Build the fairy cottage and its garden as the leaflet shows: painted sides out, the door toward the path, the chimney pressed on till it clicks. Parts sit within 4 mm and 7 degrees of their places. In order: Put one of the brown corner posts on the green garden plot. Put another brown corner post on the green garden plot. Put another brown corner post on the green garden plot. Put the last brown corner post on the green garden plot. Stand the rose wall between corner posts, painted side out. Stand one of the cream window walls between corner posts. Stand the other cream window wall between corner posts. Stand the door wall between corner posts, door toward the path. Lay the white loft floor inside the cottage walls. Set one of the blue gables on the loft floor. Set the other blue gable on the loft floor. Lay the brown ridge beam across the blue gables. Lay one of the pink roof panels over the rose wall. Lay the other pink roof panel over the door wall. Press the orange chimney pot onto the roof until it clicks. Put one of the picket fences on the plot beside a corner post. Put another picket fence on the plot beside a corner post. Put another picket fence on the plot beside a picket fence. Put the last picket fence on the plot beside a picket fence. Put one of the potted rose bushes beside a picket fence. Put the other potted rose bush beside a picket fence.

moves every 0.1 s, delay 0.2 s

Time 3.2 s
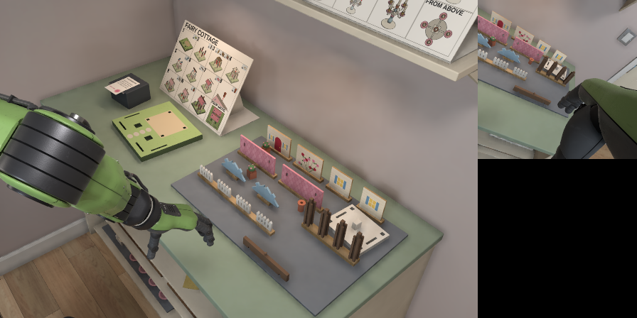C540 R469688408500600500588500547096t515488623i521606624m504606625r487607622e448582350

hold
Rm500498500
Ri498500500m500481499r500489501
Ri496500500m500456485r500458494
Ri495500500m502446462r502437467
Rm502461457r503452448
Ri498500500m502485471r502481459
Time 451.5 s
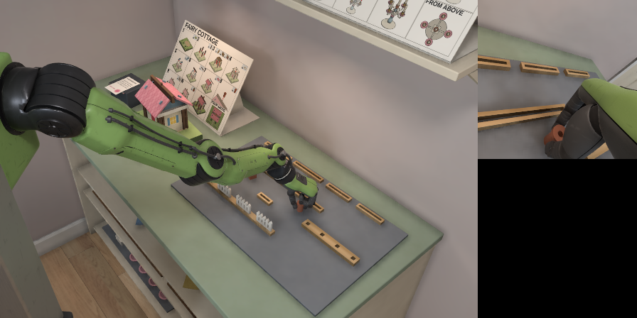C540 R548751498500600500600500496007t515530624i516559626m506544569r490540560e479668450

Ri501494498r500501499
hold
hold
hold
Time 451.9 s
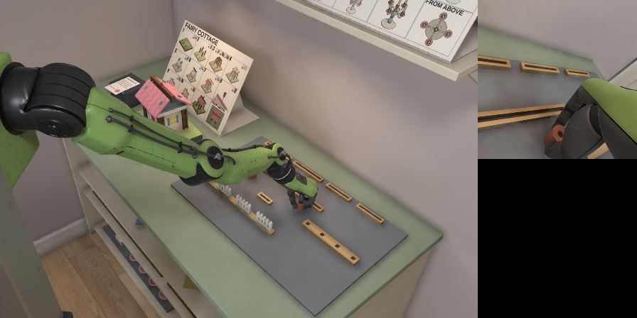C540 R548751498500600500600500496007t515529624i516559626m506544566r490542558e479668450

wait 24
R500498500
R500497500499500500500
R500495500499500499500
R499495500
R499494500
R499492500499501499500
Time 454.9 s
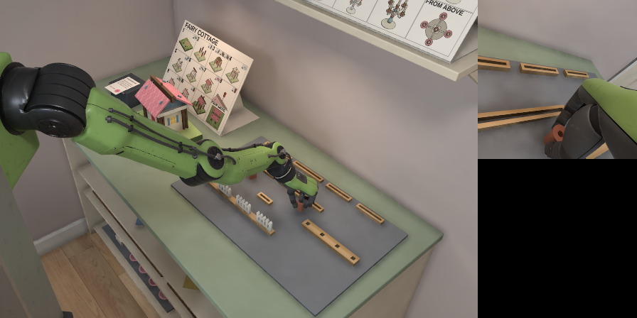C540 R548749498500600499600500496007t515530624i516559626m506544566r490542558e479668449

R499489500499501499500
R499487500499500498500
R499487501499500498500
R499490500t502507498r500500501
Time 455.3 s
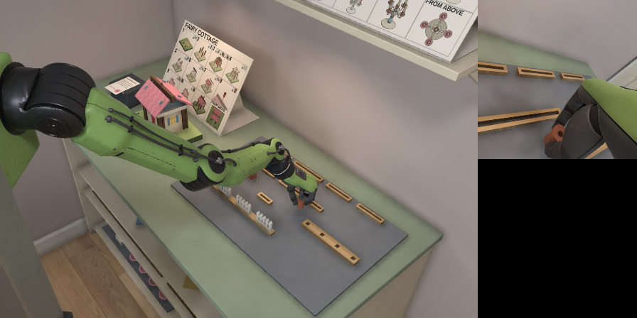C540 R548746498502600498600498495007t515530624i516559626m506544566r490542558e480669446

hold
R500498500
R500500500500500500500
hold
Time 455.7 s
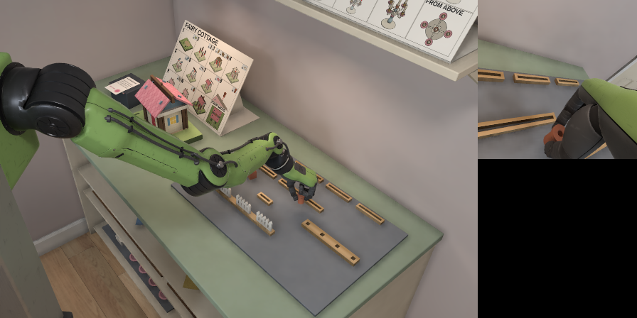C540 R548742498504600497600496495007t516530624i516559626m506544566r490542559e481669443

R499499501
R496496506500499500500
R493491513500497501500
R487485522500495501500
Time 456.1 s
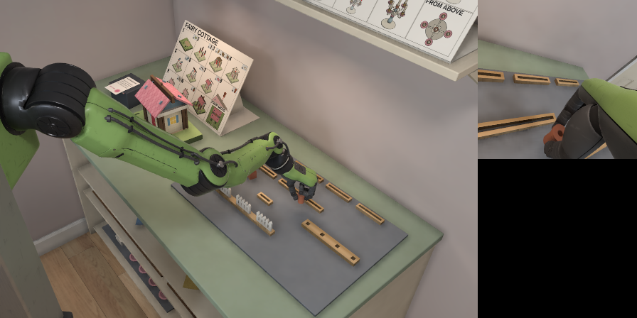C540 R548742499504600497600496495007t516530624i516559626m506544566r490542559e481669443

R482478530500493501500
R478472535500492501500
R475468537500491501500
R473466536500490501500
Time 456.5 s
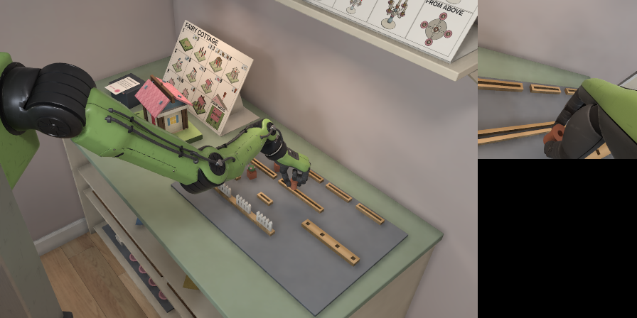C540 R542734509503600497600497503007t516530624i516559626m506544566r490542559e480669445

R473465534500490501500
R472463531500490501500t500508499i501493498r500500499
R471461529500490500500t500506499i501494498
R471460526501490500500t500507498i501493498
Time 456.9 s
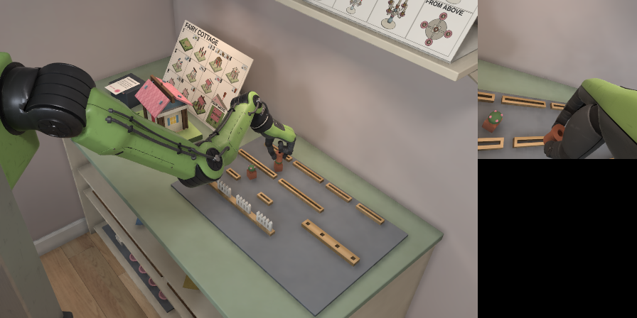C540 R530720523502600498598498517007t516530624i516559626m506544566r490542559e478669449

R472460523501490500500t500509498i501492498
R475465517500492500500t500507498i501493498
R478471513500493500500i501494498
R484479509500494500500
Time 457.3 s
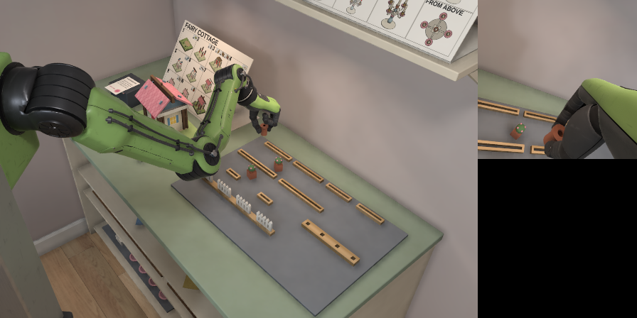C540 R519703534503600499595497532007t516530624i516559626m506544566r490542558e476668454

R489485506500496500500
R494492503t500506499
hold
hold
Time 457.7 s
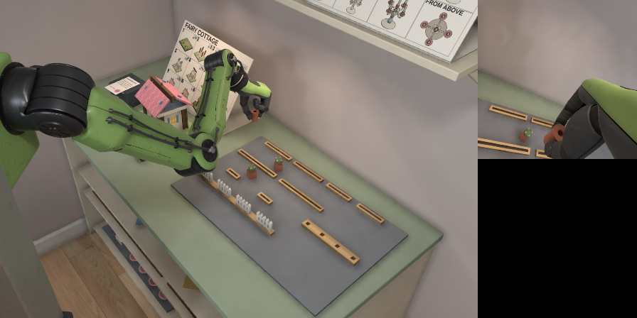C540 R512694537504600499592497538007t515530624i516559626m506544566r490542558e475668457

hold
hold
B500500501
B503500508
B507500522
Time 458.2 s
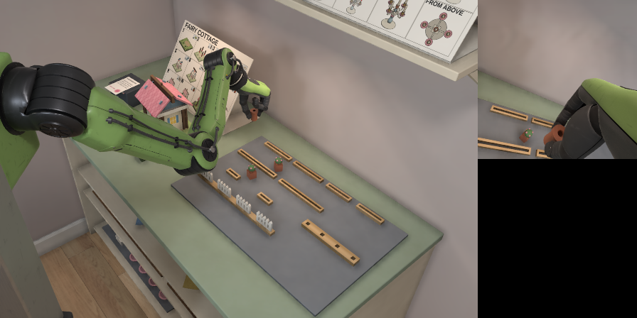C540 R512694537503600499592497538007t515530624i516559626m506544566r490542558e475668457

R499500502 B512500538
B517501552
R498500503 B521501562
R498500502 B523501569
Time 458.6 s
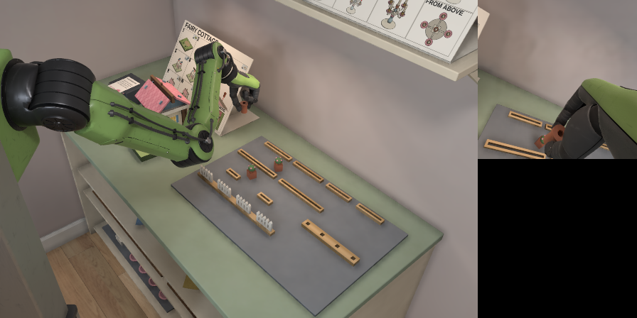C540 R502694550503600500589497545007t515530624i516559626m506544566r490542558e472668465

B524502574
B524502575
B522502569
B520501561
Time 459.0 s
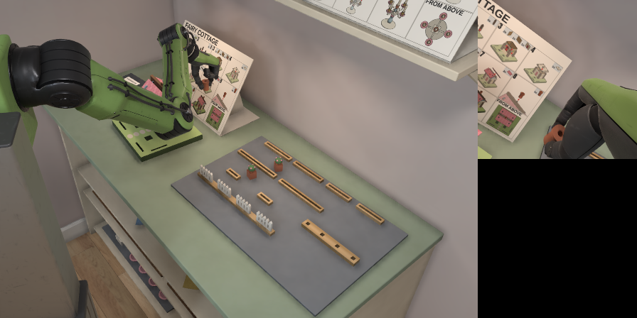C540 R469694583503600500578497563007t515530624i516559626m506544566r490542558e458668492

B517501551
B513501539
R501499499 B508501524
hold
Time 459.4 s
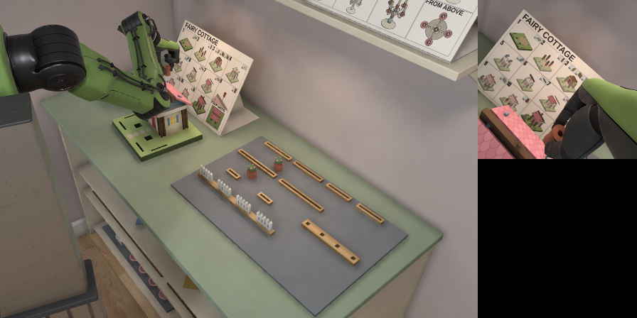C540 R438694603503600501566497575007t515530624i516559626m506544566r490542558e441668513

R502499498
hold
hold
hold
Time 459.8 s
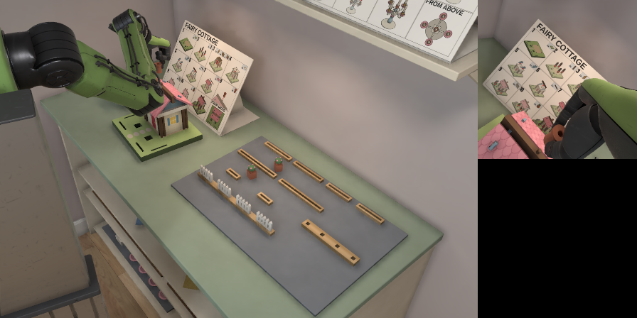C540 R433694606503600501564497577007t515530624i516559626m506544566r490542558e437668518

R500501501499502501500t501507498r500500501 B500500500
R502503499499504502500
R502509499
R502515499500502501500
